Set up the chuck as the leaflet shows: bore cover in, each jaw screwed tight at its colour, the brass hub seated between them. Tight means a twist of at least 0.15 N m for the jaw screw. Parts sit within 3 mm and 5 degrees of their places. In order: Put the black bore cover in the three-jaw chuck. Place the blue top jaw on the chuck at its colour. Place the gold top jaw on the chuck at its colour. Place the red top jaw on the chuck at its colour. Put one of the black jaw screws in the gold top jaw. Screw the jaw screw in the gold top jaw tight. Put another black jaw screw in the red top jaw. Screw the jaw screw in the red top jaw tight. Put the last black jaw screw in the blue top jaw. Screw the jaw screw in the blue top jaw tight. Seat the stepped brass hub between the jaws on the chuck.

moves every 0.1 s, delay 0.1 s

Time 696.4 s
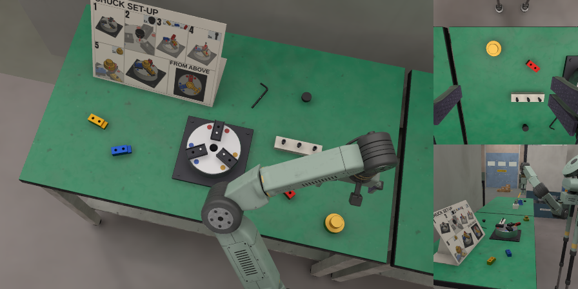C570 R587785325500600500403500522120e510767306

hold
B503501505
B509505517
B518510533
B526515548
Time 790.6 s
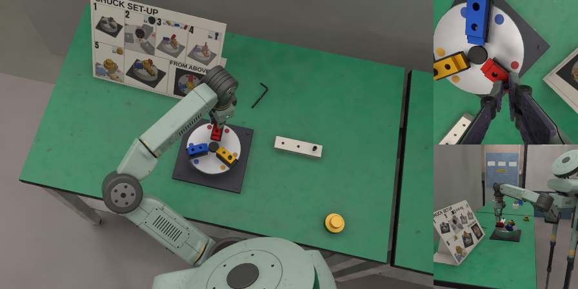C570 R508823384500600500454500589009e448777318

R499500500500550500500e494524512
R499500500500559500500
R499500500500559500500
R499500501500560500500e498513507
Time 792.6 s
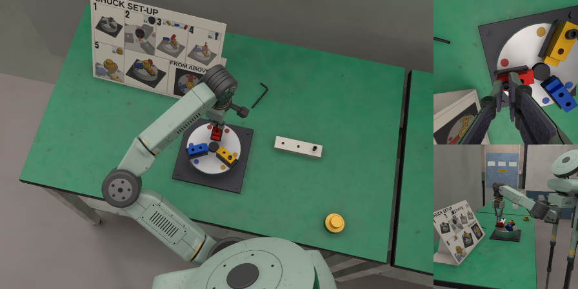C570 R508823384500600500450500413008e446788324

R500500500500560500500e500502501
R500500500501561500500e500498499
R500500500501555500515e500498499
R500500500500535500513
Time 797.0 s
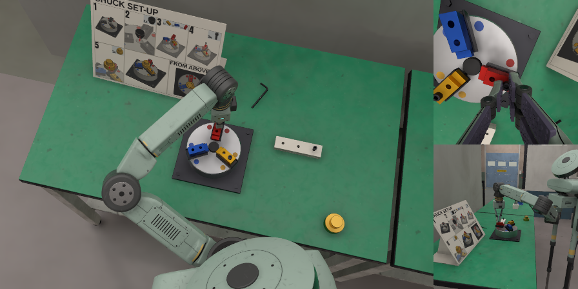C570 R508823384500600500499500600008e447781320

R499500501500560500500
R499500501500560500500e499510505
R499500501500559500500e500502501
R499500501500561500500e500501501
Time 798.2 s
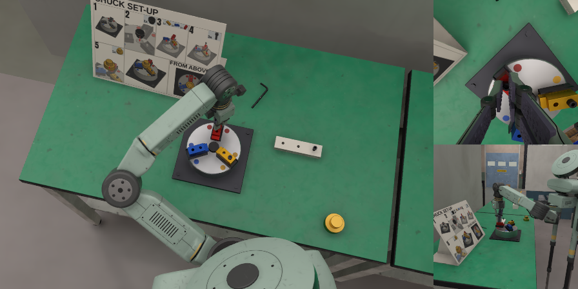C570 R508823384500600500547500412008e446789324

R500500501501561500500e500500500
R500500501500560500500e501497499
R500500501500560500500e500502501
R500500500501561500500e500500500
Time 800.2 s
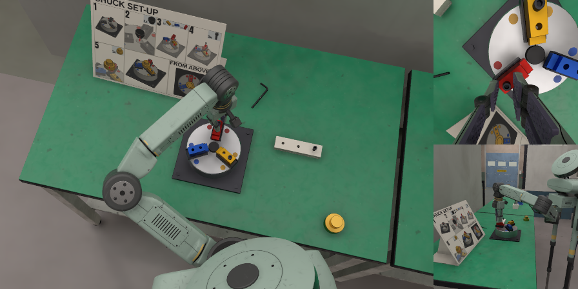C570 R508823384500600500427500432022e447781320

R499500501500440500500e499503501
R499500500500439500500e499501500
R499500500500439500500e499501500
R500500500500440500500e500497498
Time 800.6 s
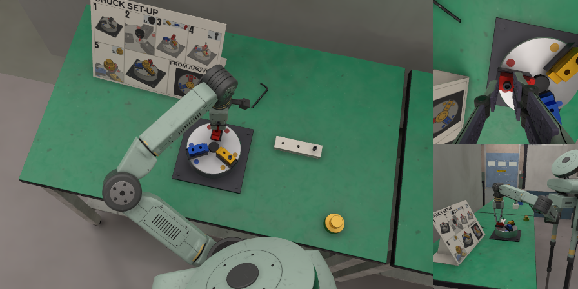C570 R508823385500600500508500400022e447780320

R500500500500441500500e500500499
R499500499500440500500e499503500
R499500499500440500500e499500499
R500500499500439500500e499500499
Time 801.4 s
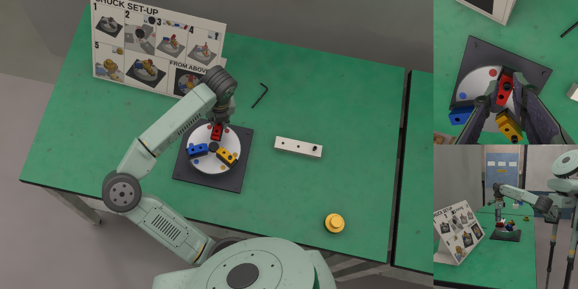C570 R508823384500600500596500528022e447780319

R501500499500441500500e500499499
R500500499500441500500e499503501
R500500500500439499500e500500500
R501500500500439499500e500500501
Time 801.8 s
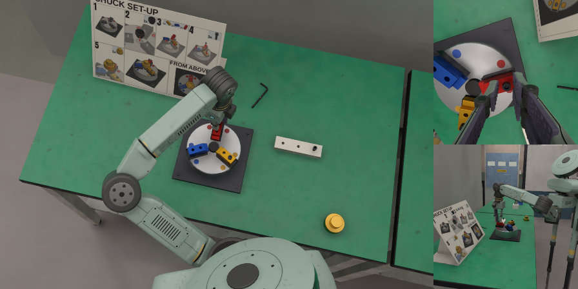C570 R508823384500600500539500592022e447780319

R501500500500440500500e502494498
R501500500499445500478
R500500500500465500500
R500499500500487500500
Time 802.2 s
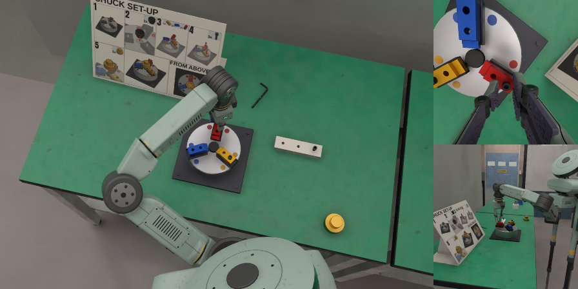C570 R508823384500600500458500591019e448777318

hold
R500500500
hold
hold
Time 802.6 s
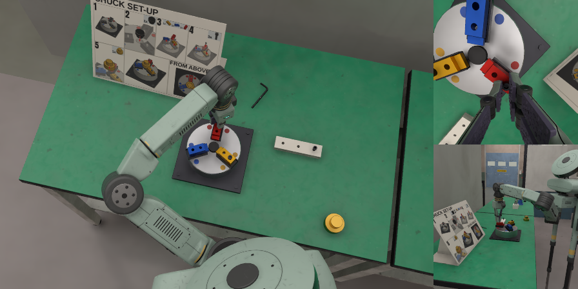C570 R508823384500600500454500589009e449775317

hold
hold
hold
R500500500500525500500
R499500500500550500500e493524512
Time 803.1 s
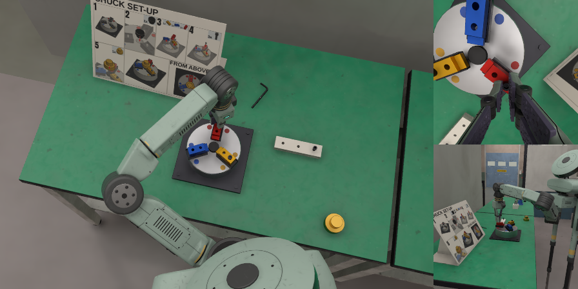C570 R508823384500600500454500589009e449775317

R499500500500558500500
R499500500500559500500
R499500501500560500500
R499500501500561500500e498511505
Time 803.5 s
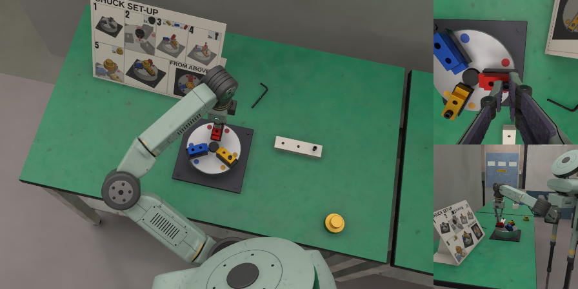C570 R508823384500600500531500595008e446785322

R499500501501559500500e499506502
R499500501501560500500e499501499
R499500501500561500500e500499499
R500500501500561500500e500499500
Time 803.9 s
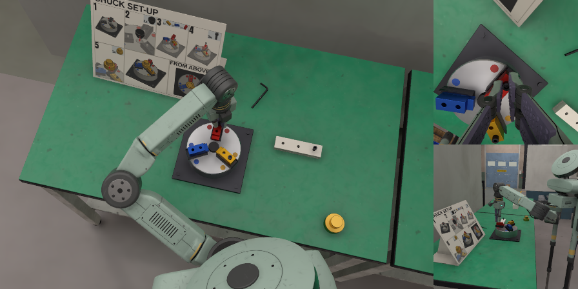C570 R508823384500600500593500536008e446789324

R500500501500559500500e500497499
R500500501500561500500e500501501
R500500501500561500500e500501500
R500500501500561500500e500503502
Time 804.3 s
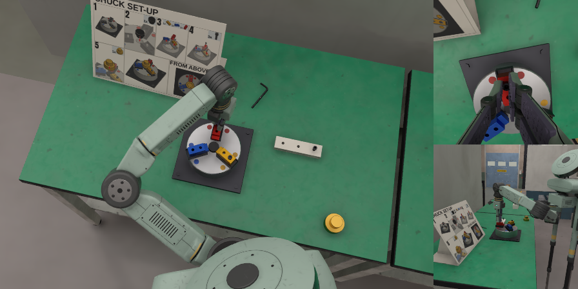C570 R508823384500600500587500450008e446789324

R500500501500560500500e500498499
R500500501500559500500e500498499
R500500501500560500500e500498499
R501500501500561500500e500502501
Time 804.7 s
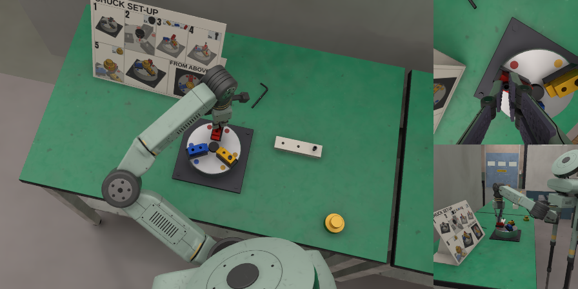C570 R508823384500600500515500401008e446789324

R501500501500559500500e500501501
R500500500500560500500e500498499
R500500500501559500500e500499499
R500500500500560500500e500498498
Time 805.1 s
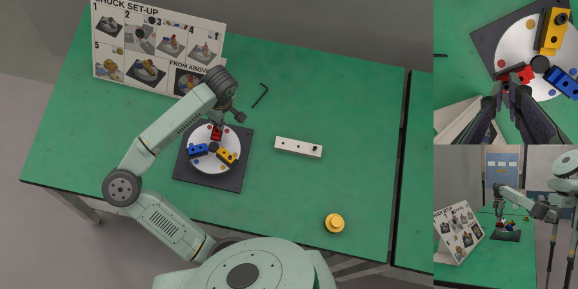C570 R508824384500600500432500427008e446789324

R500500500500560500500e500502501
R500500500500556500514e500499499
R500500500500536500513e500495497
hold
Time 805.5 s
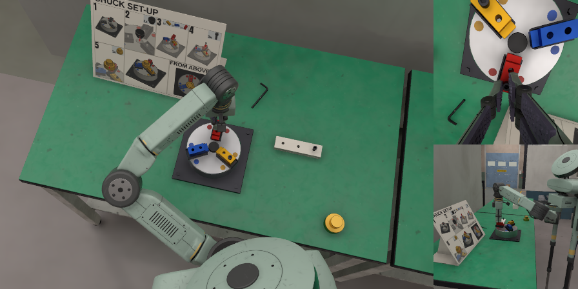C570 R508824384500600500400500504008e446789324

hold
hold
hold
hold
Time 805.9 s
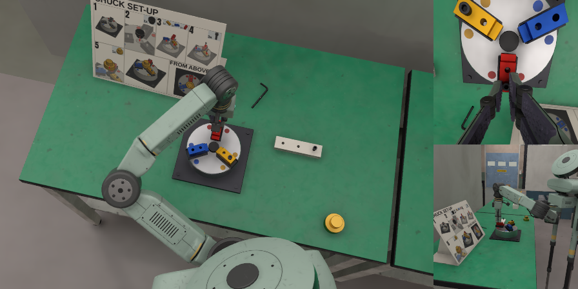C570 R508824384500600500401500515012e446788324

hold
R500500500500496500500
R500500500500476500500
R500500501500453500500
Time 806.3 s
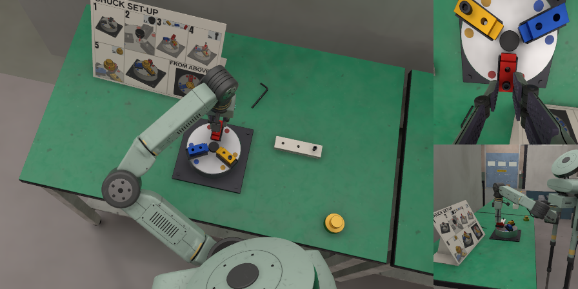C570 R508824384500600500401500513022e446787323

R500500501500442500500
R500500501500439500500e502486492
R499500500500439500500e500496497
R499500500500441499500e499499498
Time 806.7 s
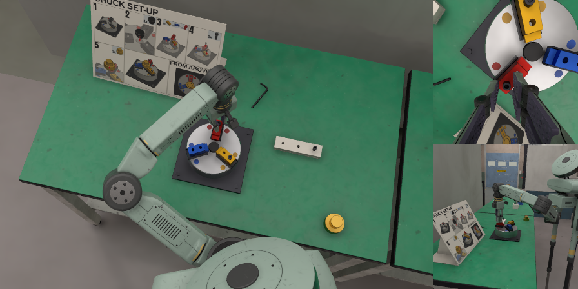C570 R508824384500600500420500440022e448781320

R499500500500441500500e499501499
R500500500500439500500e501498499
R500500501500439500500e500500500
R499499500500439500500e499503501
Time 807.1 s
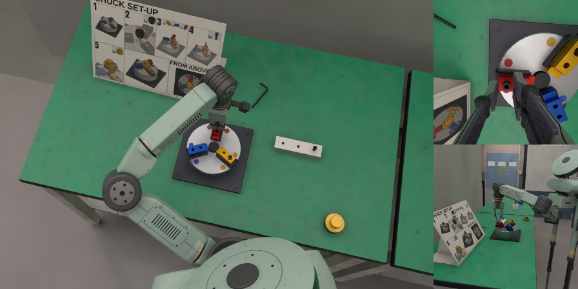C570 R508824384500600500495500400022e447780320

R499500500500441500500e499500499
R500500499500439500500e499501500
R500500499500439500500e500497498
R500500499500439500500e500499499
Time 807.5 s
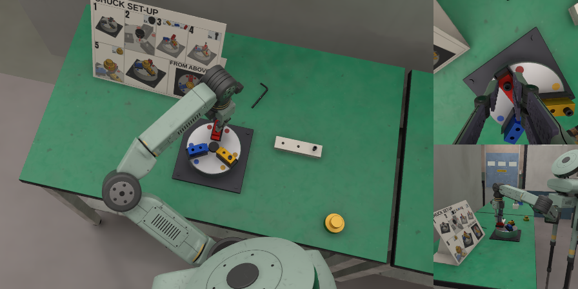C570 R508824384500600500575500434022e447780320

R499500499500440500500e499503501
R500500500500441500500e500500499
R500500500500441500500e500500500
R500500499500441500500e500499499
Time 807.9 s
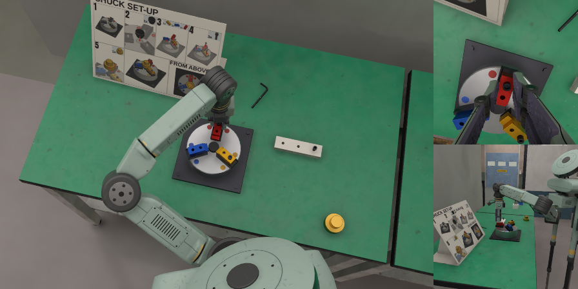C570 R508824384500600500598500518022e447780319

R501500499500439499500e500499499
R501500499500439499500e500503502
R501500500500440500500e501499500
R500500500499440500500e501499500
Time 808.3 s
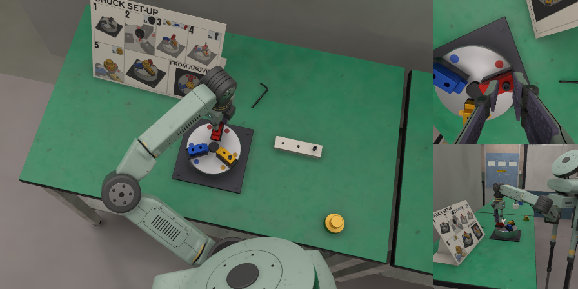C570 R508823384500600501549499587022e447781319

R500500500499441500500
R501500500500444500478e505483492
R501500500500465500500
R500500500500486500500
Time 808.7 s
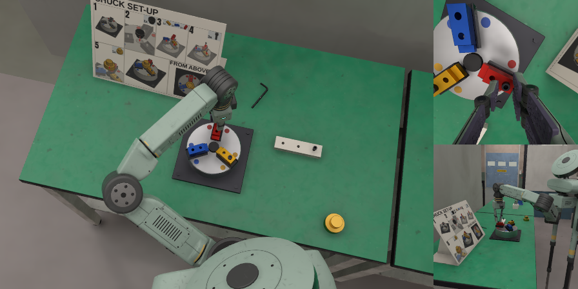C570 R508824384500600500465500594021e448776317

hold
hold
hold
hold
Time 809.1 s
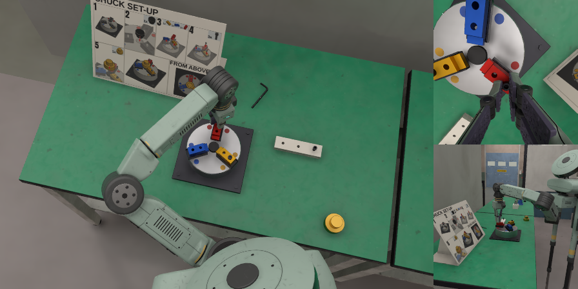C570 R508824384500600500454500589010e449775317

hold
hold
hold
R500500500500524500500
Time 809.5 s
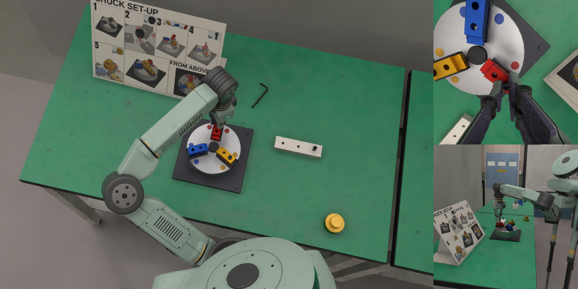C570 R508824384500600500454500589009e449775317

R499500500500547500500
R499500500500556500500
R499500500500557500500e494526513
R499500501500557500500
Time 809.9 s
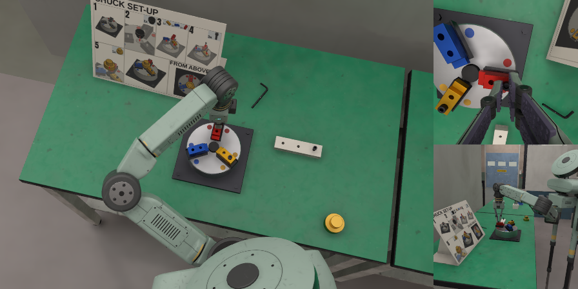C570 R508824384500600500518500598008e447781320

R499500501500558500500
R499500501500557500500e499507503
R499499501500557499500e500496497
R499499501500557500500e500497498
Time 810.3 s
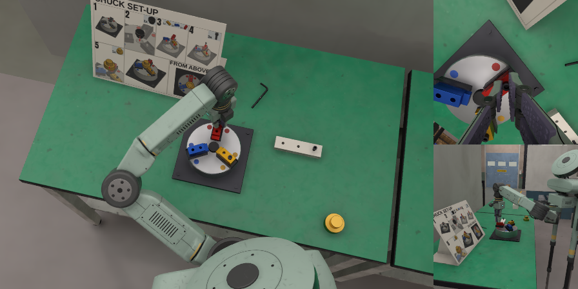C570 R508824384500600500586500552008e446789324

R500499501501557500500e500500500
R500499501501558500500e500502501
R500499501500558500500e501496499
R500499501500558500500e500501501
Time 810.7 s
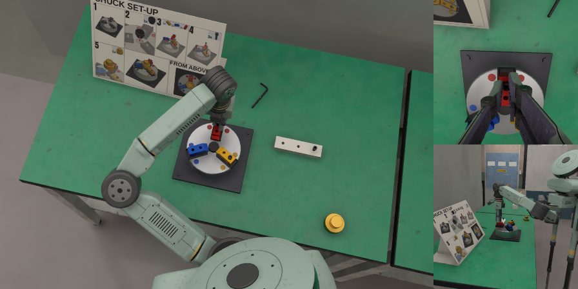C570 R508824384500600500595500470008e446789324

R500499501501557500500e500498499
R500499501501557500500e500502501
R500499501500556500500e501498500
R500499501500557500500e501498500
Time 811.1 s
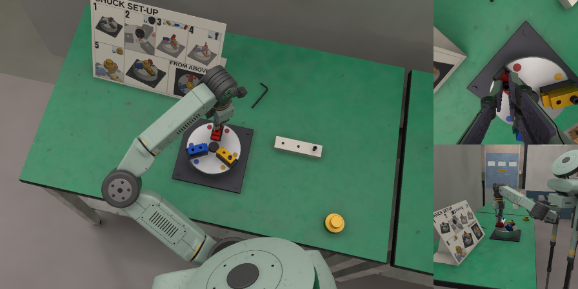C570 R508824384500600500540500408008e446789324

R500499501500557500500e501496499
R501499501501558500500e500502501
R501499501501557500500e500499500
R501499501500558500500e500502501
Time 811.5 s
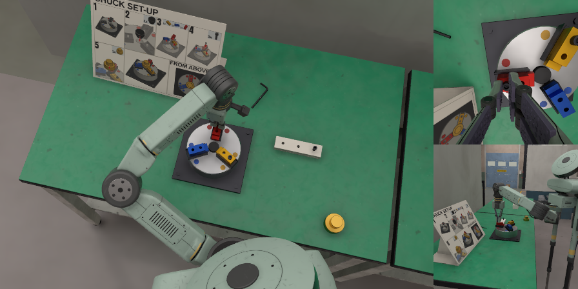C570 R508824384500600500458500409008e446789324

R500499500500557500500e500499499
R500499500500557500500e500497498
R500499500501558500500e499498498
R500499501501558500500e500500500
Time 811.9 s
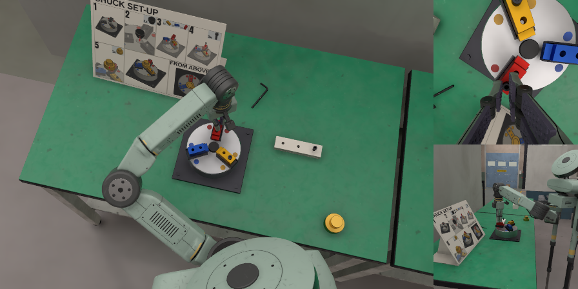C570 R508824384500600500404500471010e446789324

R500499501500558500500e500501501
R500499502500559500500
R501499502501555500500e500514508
R501499500501535500500
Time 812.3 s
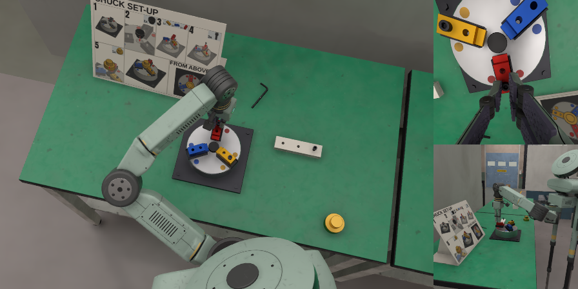C570 R508824384500600500415500552010e446791325

R500500501501513500500
hold
R500500501500501500500
hold
R500500501500500500515
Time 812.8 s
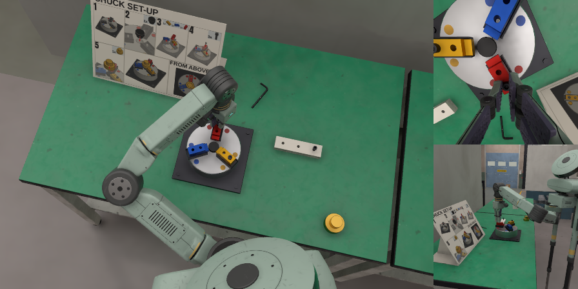C570 R508824384500600500427500568009e446793326

hold
hold
R501500500
hold
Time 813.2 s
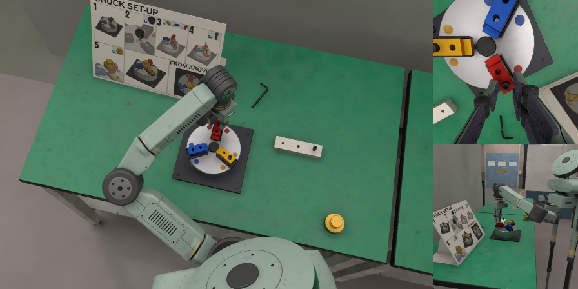C570 R508824384500600500427500568025e446793326

hold
R500499500
R500493500
R502487500500498500500
R515487497500485500504
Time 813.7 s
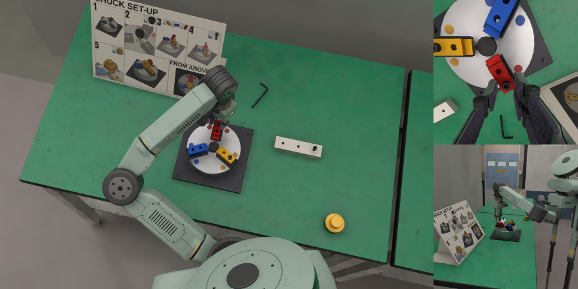C570 R508823384500600500427500568025e446793326

R530492495500470500500
R541497493500459500500
R546500492500454500500e522469506
R548501491500451500500e525470507
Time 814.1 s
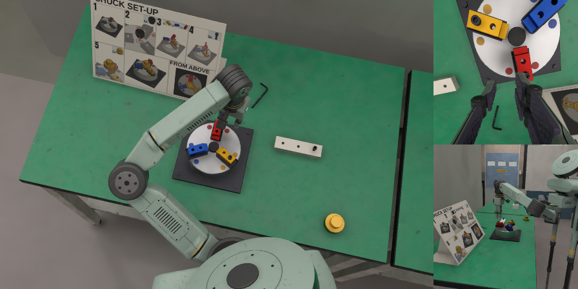C570 R519819382500600500406500535029e452785329

R549502491500449499500e526486517
R550505491500449499500e525503527
R550508492500449499504e527507529
R548509492500450500500e529507527
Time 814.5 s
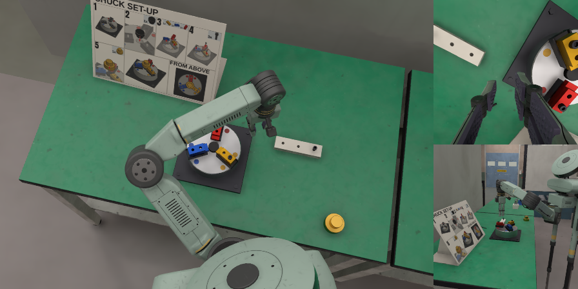C570 R540820378500600500407500464029e463778336

R549510491500449499500e532510528
R549510491500449499500e534505524
R549511492500449499500e537502521
R548513492501450500500e538507521
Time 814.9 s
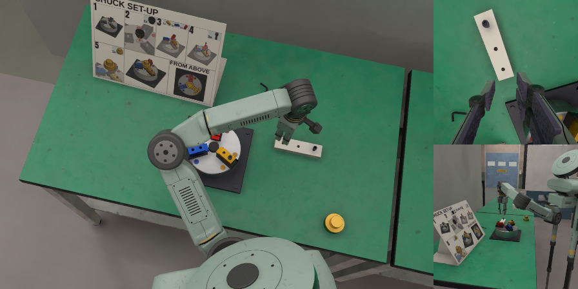C570 R561824375500600500456500410033e477780347

R547515492501454500500e537508519
R540519493500464499503e532514518
R529520495500475499503e522515514
R514514498500487499503
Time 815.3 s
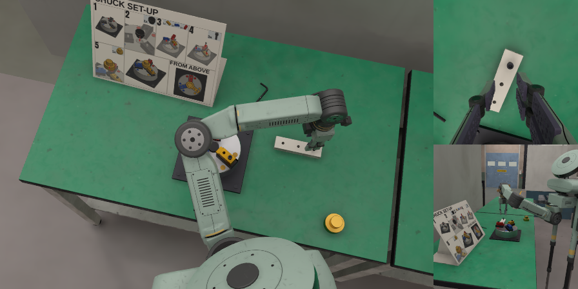C570 R581830371500600500519500402033e493783356

R505505499500496499503
R500500500501500500503
hold
R500500500500500500496
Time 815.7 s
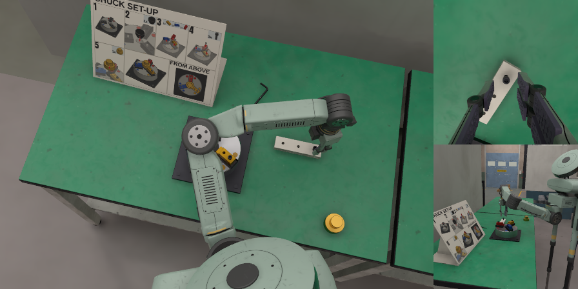C570 R584834371500600500530500405036e496786358

hold
hold
R500506500500500500506
R500511500
R500512500
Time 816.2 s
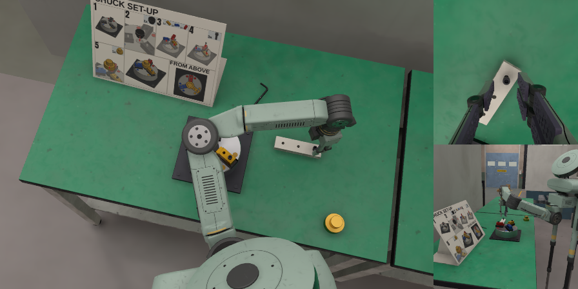C570 R584836371500600500530500405036e496786358

R500510500
R500508500
R500506500
hold
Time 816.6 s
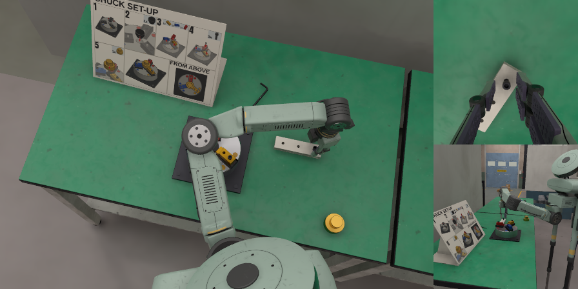C570 R584840371500600500530500405032e495788358

R500501500
R500500500500500499468
hold
R500500500500500500500
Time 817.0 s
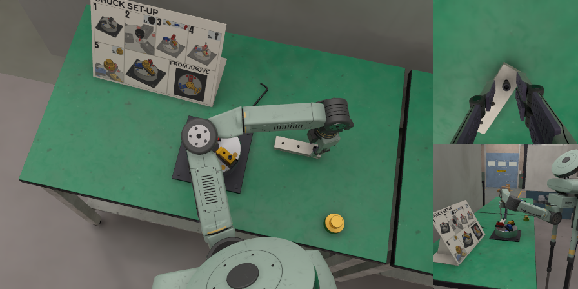C570 R584840371501600500530500405030e495788358

R500500500
hold
hold
hold
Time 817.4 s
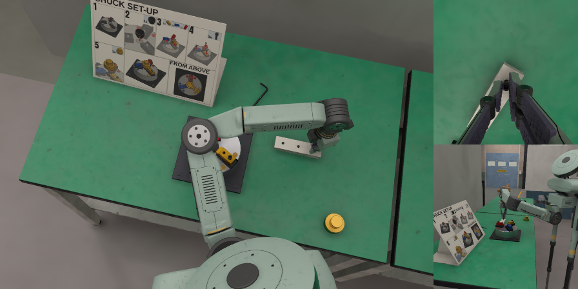C570 R584840371500600500530500405010e495788358

hold
R500498500
R500492500
R500485500
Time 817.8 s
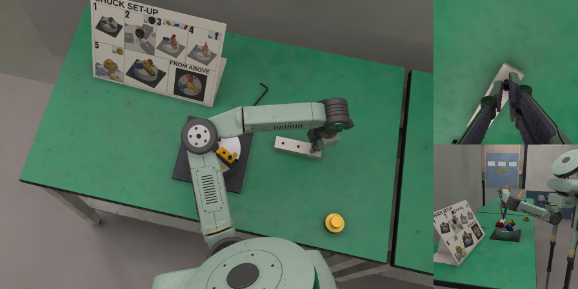C570 R584840371500600500530500405009e495788358

R500480500
R500478500
R500479500
R500482500
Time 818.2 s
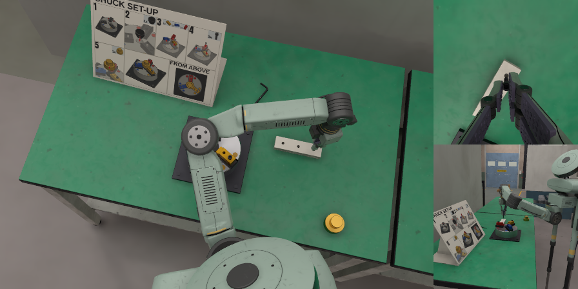C570 R584831371501600500530500405008e496785357

R500489500
R500496500
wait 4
R500501500
hold
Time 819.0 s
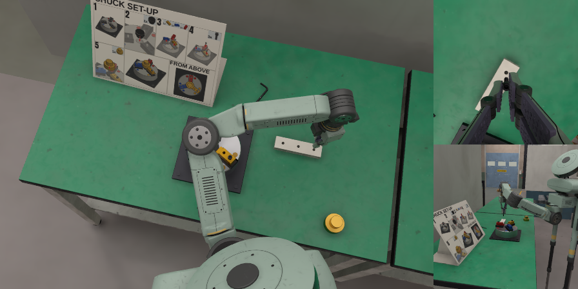C570 R584827371500600500530500405008e496782356

hold
hold
R484494499500486500500
R467487498500470500500e470491486
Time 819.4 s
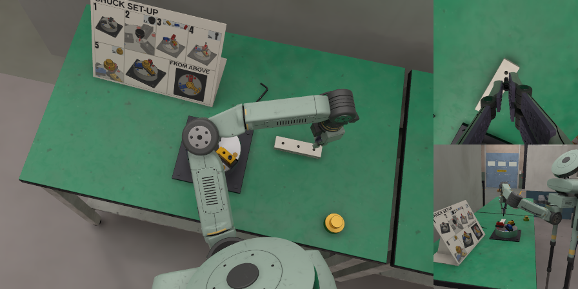C570 R584827371500600500532500405008e496783356

R455481496499459500500e461496484
R448479496499452500500e456493477
R445479495499450501500e455488471
R445478495499449501500e458493471
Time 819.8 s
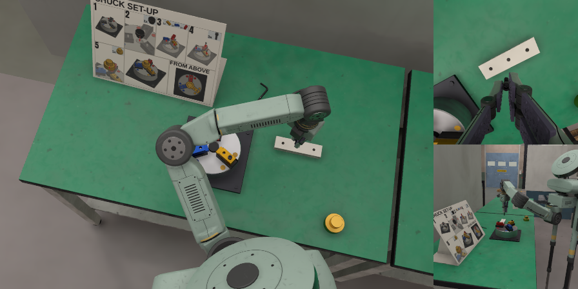C570 R564819369501600501582500443008e480779349

R445480495499449501500e460492467
R444483496499449501500e461490461
R444486495499449501500e463497463
R443490495499447500500e464498459
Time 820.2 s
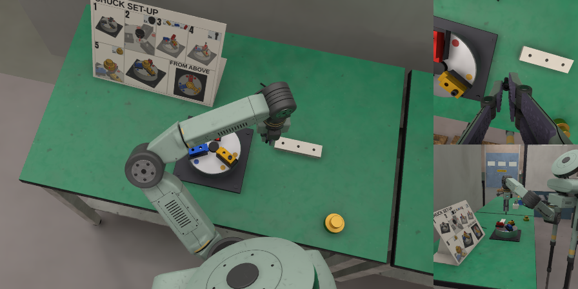C570 R540811367500600501599499515008e462776334

R444495496499449500500e469493453
R445497495499449501500e473493452
R445499495499449501500e475503459
R444500496499449501500e478503458
